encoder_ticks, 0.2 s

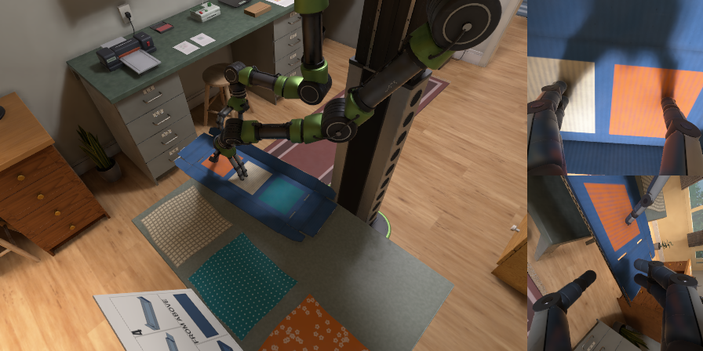R joints 71 -14 106 14 -103 -67, 297 -441 48, 75 16 -64, 66 -21 72, 52, tips 0 -35 145, 12 34 147, -12 34 147. L joints -54 28 54 23 -47 143, 413 -286 16, 0 1 -100, 16 -99 -1, 126, tips 0 76 145, 12 -74 146, -12 -74 147. Torso joints 718. Base. Camera 823 463 950, -39 -51 -77, -74 67 -7
2854,1885,3258,2204,872,1288,52,0,-35,145,12,34,147,-12,34,147,1435,2365,2663,2305,1508,3675,126,0,76,145,12,-74,146,-12,-74,147,718,0,0,2048

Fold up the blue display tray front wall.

2853,1887,3258,2204,871,1289,53,0,-36,145,12,33,146,-12,33,146,1433,2372,2625,2316,1526,3658,118,0,73,147,12,-72,147,-12,-73,147,718,0,0,2048
